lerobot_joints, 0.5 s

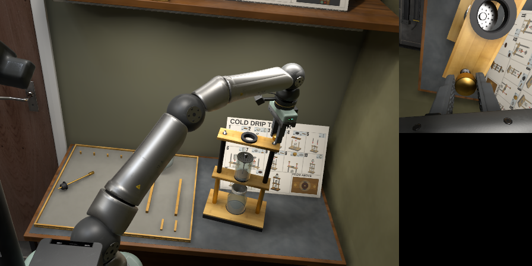R joints 33 49 -36 47 27 90 -165, 489 -484 1172, 0 0 -100, 96 29 0, 27. Torso joints 588. Base. Camera -553 -210 1910, 81 -2 -59, 4 -100 8
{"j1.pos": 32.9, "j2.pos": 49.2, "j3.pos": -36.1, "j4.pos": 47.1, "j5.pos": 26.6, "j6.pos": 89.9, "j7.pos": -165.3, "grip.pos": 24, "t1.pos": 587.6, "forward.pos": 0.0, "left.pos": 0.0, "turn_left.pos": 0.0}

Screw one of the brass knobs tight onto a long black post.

{"j1.pos": 32.6, "j2.pos": 49.0, "j3.pos": -36.1, "j4.pos": 48.3, "j5.pos": 26.4, "j6.pos": 89.0, "j7.pos": -165.5, "grip.pos": 0, "t1.pos": 587.6, "forward.pos": 0.0, "left.pos": 0.1, "turn_left.pos": 0.0}
